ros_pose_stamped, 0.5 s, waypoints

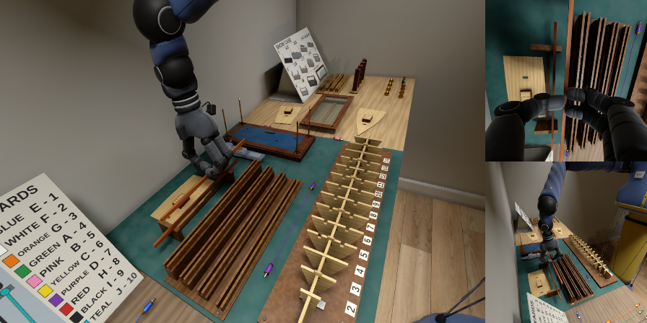R 860 -80 123, -12 3 -99, -97 20 12, 0, tips 0 -13 159, 15 9 161, -15 9 161. Base. Camera 571 337 509, 34 -73 -59, -93 -34 -12
pose: {position: {x: 0.8597, y: -0.0803, z: 0.1235}, orientation: {x: 0.630, y: -0.774, z: -0.048, w: 0.037}}
gripper: {position: 0.0000}
thumb: {thumb_x: 0.0000, thumb_y: -0.0126, thumb_z: 0.1593}
index: {index_x: 0.0152, index_y: 0.0086, index_z: 0.1607}
middle: {middle_x: -0.0152, middle_y: 0.0086, middle_z: 0.1606}
base: {forward: 0.0000, left: 0.0000, turn_left: 0.000}

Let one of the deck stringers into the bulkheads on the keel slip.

pose: {position: {x: 0.6642, y: -0.1039, z: 0.1217}, orientation: {x: 0.630, y: -0.775, z: -0.039, w: 0.027}}
thumb: {thumb_x: 0.0000, thumb_y: -0.0074, thumb_z: 0.1564}
index: {index_x: 0.0152, index_y: 0.0041, index_z: 0.1585}
middle: {middle_x: -0.0152, middle_y: 0.0041, middle_z: 0.1586}
base: {forward: 0.0001, left: 0.0000, turn_left: 0.000}
